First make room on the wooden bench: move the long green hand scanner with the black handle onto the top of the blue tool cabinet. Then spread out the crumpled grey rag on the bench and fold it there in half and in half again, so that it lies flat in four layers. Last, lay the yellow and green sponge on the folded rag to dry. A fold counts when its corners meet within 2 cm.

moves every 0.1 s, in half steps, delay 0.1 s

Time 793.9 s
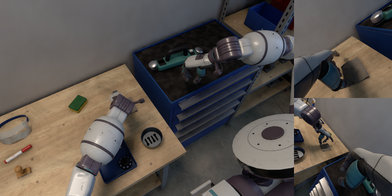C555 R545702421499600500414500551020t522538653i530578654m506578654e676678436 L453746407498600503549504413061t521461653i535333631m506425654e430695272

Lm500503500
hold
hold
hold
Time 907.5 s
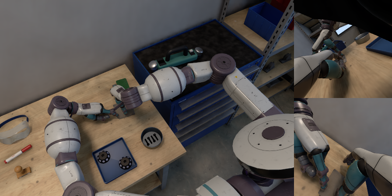C555 R451746418494599512447486584117t521489653i530625655m506628655e579692427 L430754397528596509409530470000t544404617i540364649m507450580e430713286

R502506503498494501500 L523506484
R501508502 L514510492
R501510502 L504512499
R501510502 L497514502
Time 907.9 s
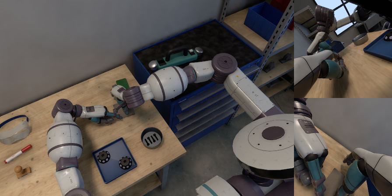C555 R452747418493599511445487583117t521489653i530625655m506628655e580693428 L434756395528595509409530470000t544404617i540364649m507450580e430714283

R501510502 L497512502
L498508501
hold
hold
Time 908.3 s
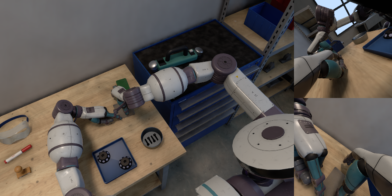C555 R452749418493599511445487583117t521489653i530625655m506628655e581693428 L433757395529595510409530470000t544404617i540364649m507450580e430715283

hold
L501502502
L501504502
L503506500
L502506499
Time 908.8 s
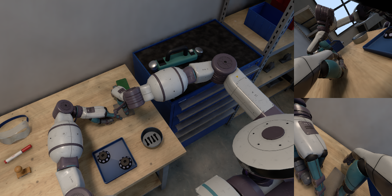C555 R452749418493599511445487583117t521489653i530625655m506628655e581693428 L433758396529595510410530470000t544404617i540363649m507450580e430715284

hold
Li501501501
Li501502501
L501504502
Li500503501
L500502500
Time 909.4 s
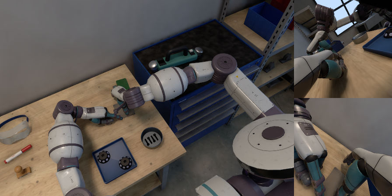C555 R452748418493599511445487583117t521489653i530625655m506628655e581693428 L434758396529595510410531470000t544404617i540363649m507450580e430715284

Li500503501
hold
Li500504502
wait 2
R498504501 Li500504501
R498508501
R500508500 Li500504501
hold
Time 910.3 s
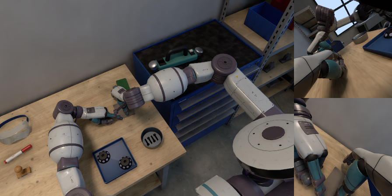C555 R452750418493599511445487583117t521489653i530625655m506628655e581694428 L434758396529595510410531470000t544404617i540363649m507450580e430715284

R500504500
L500504500i499505502
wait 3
R500502503
R502502503
hold
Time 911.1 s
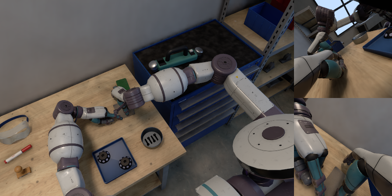C555 R452750418493599511445487583117t522489653i530625655m506628655e581694428 L434758396530595510410531470000t544404617i540364650m507450580e430715284

R502502503
R502502503t499500500
R502502503
R502502503
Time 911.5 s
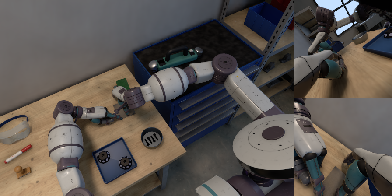C555 R453750419493599511445487583118t522489653i530625655m506628655e581694428 L434758396530595510410531470000t544404617i540364650m507450580e430715284

R502502503
R502502503
hold
hold
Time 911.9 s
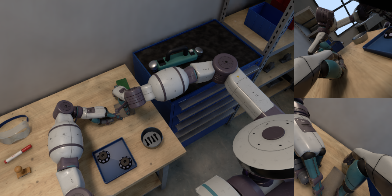C555 R453750419493599511445487583118t522488653i530625655m506628655e582694429 L434758396530595510410531470000t544404617i540364650m507450580e430715284

R500502500t498501500
hold
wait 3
R501502502
R502502503
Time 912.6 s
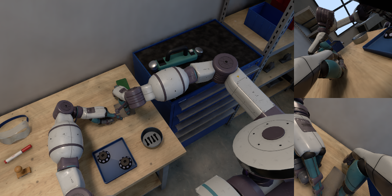C555 R453750419493599511445487583117t521489652i530625655m506628655e582694429 L434758396530595510410531470000t544404617i540364650m507450580e430715284

R502502503
R502502503
R502502503 Li500505501
R502502503
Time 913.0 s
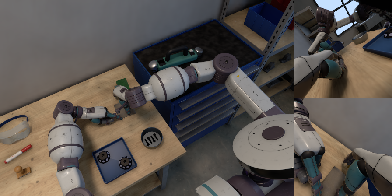C555 R454750420493599511445487583117t521489653i530625655m506628655e583694429 L434758396530595510410531470000t544404617i540364650m507450580e430715284

R502502503
R502502503t499501499 Li500504502
R502502503
R502502503t500501500
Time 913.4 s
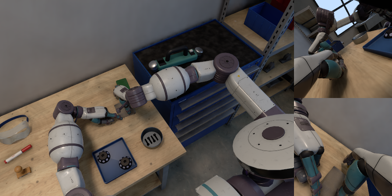C555 R454750420493599511445487583117t521489652i530625655m506628655e583694430 L434758396529595510410531470000t544404617i540364649m507450580e430715284

Rt500502500
Rt500503501
Rt500505501
hold
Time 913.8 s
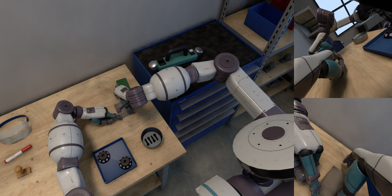C555 R455750420493599511445487583115t521491652i530625655m506628655e584694430 L434758396530595510410531470000t544404617i540364650m507450580e430715284

hold
hold
R500498500t500501500
R500496500
R500496500
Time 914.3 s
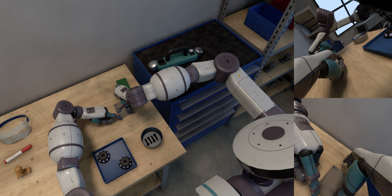C555 R455749420493599511445487583112t522494653i530625655m506628655e584694430 L434758396530595510410531470000t544404617i540364650m507450580e430715284

R500494500t500496500
R498490501t500495500
R498488501
R500492500t500498500
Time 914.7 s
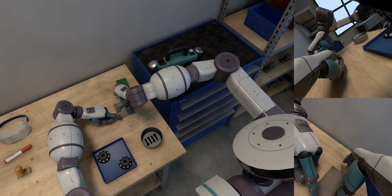C555 R455747420493599511445487583117t522489653i530625655m506628655e584693430 L434758396530595510410531470000t544404617i540364650m507450580e430715284

hold
hold
hold
L500498500
L500492497
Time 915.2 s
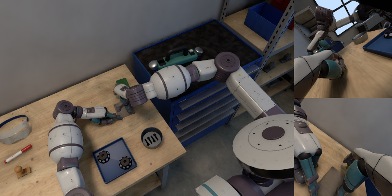C555 R455747420493599511445487583117t522489653i530625655m506628655e584692430 L434758396530595510410531470000t544404617i540365650m507450580e430715284

L496484498i499503501
L491478501
L481480511i500497499
L469488522
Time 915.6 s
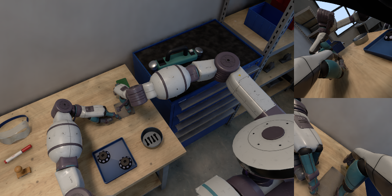C555 R455747420493599511445487583117t522489653i530625655m506628655e584692430 L432754396529595510410530470000t544404617i540367651m507450580e430714285

L462496529i501497499
L459500532e509494550
L462502529e508492553
L467500526
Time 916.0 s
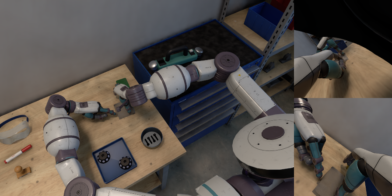C555 R455747420493599511445487583117t522489653i530625655m506628655e584692430 L423753402529595510410531470000t544404617i540365650m507450580e431713296

L480500514
hold
hold
hold
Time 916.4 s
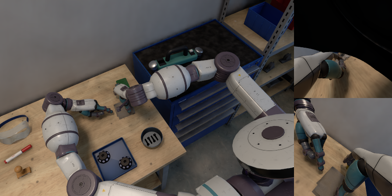C555 R455747420493599511445487583117t522489653i530625655m506628655e584692430 L421753404529595510410530470000t544404617i540364650m507450580e432713299

R496500498 L515500490
R492500496 L529502479
R491498494 L535502470
R493498493 L537500469
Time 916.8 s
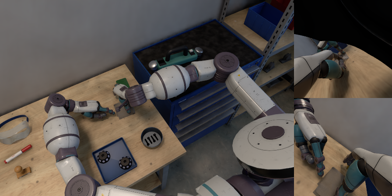C555 R454747420493599511445487583117t522489653i530625655m506628655e583692429 L426754400528596509409530470000t544404617i540364650m507450580e431714292

R494502495 L536500472e494496453
R495504496 L533502477
R496504498 L521506485
R499504498 L510510493
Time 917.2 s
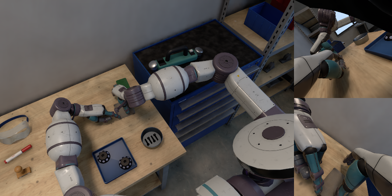C555 R453747419493599511445487583117t522489653i530625655m506628655e582693428 L432754395528596510409529470000t544404617i540364650m507450580e430714284

R500506500 L503512498
R501506502 L500512500
R500506500 L498512501
R500504500 L498510501
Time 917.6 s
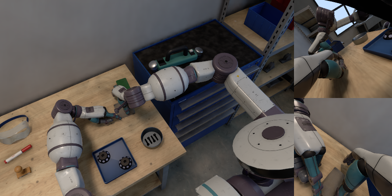C555 R453749419493599511445487583117t522489653i530625655m506628655e582693428 L433757395529595510409530470000t544404617i540364650m507450580e430715283

L500506500
hold
hold
L500502500
L500504500
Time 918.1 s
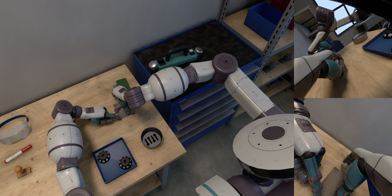C555 R453749419493599511445487583117t522489653i530625655m506628655e582693428 L433758395529595510410530470000t544404617i540364650m507450580e430715284

L501506502
Li499500500
hold
L500502500
hold
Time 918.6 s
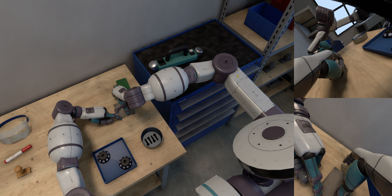C555 R453749419493599511445487583117t522489653i530625655m506628655e582693428 L433758395529595510410531470000t544404617i540363649m507450580e430716284

L500504500i500502500
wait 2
Li500503501
L500502500i500503502
hold
R498502501 Li500504502
R498506501
R500506500
R500504500
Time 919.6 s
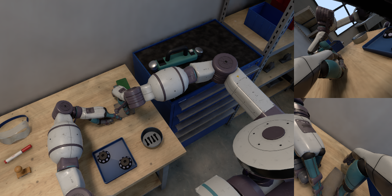C555 R452749419493599511445487583117t522489653i530625655m506628655e581694428 L433758395529595510410531470000t544404617i540363649m507450580e430716284

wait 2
R500502500
R501504502
R502504503
R502502503 Li499504501
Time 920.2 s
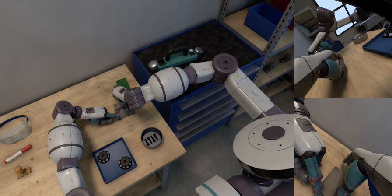C555 R453750419493599511445487583118t522489653i530625655m506628655e582694429 L433758395529595510410531470000t544404617i540363649m507450580e430716284

R502502503t499501500
R502502503
R504502502 Li500504502
hold
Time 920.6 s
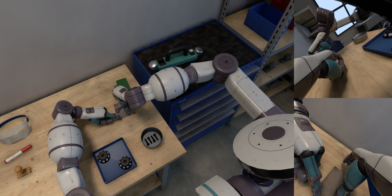C555 R453750420493599511445487583117t522489652i530625655m506628655e582694429 L433758395529595510410531470000t544404617i540364649m507450580e430716284

R502502503
R502502503 L500506500
R502502503
R502502503 L500504500
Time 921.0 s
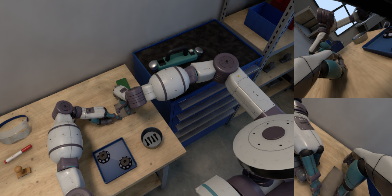C555 R454750420493599511445487583117t522489653i530625655m506628655e583694429 L433758395530595510410531470000t544404617i540364650m507450580e430716284

R503502505
Rt498501499
R502500503t498500499
R501502502t498499499
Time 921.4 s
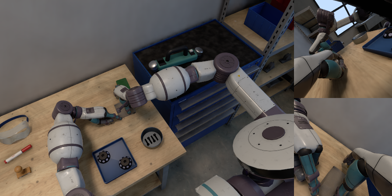C555 R455750420493599511445487583117t521489652i530625655m506628655e584694430 L433758395530595510410531470000t544404617i540364650m507450580e430716284

Rt498497498
Rt499496498 Li500503501
hold
Rt501500501
Rt501502502
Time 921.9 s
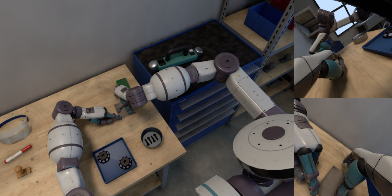C555 R455750421493599511445487583119t520485650i530625655m506628655e584694430 L433758395529595510410531470000t544404617i540364650m507450580e430716284

R500498500t501502502
R500496500t501503502
R498494501
R498492501 Li501503501
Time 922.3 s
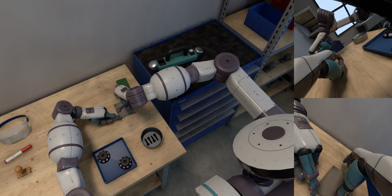C555 R455749421493599511445487583117t521489653i530625655m506628655e584693430 L433758395529595510410531470000t544404617i540364650m507450580e430716284

R497492500 L500502500
R496494498 L499496498
R496496498 L497488500
R494496499 L494478499i500502500
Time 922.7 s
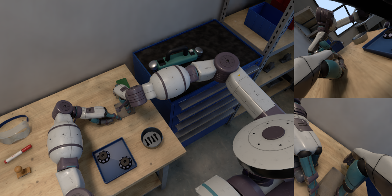C555 R454748420493599511445487583117t521489653i530625655m506628655e583693429 L433757395529595510410531470000t544404617i541366651m507450580e430715284

R494496499 L487476506i499499499
R495496496 L477484516i499497499
R495496496 L467494526
R493496497 L463500531
